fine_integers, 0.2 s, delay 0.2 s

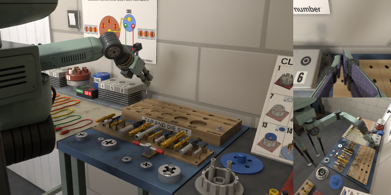R 861 190 128, 78 1 -62, 1 -100 -1, 4. Base. Camera -40 -521 416, 75 59 -30, 62 -78 1
86100,19040,12759,-28215,-40,-13659,367,0,0,0

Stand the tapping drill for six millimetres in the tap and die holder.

87145,18949,10452,-25946,-65,-17608,47,-5,2,3
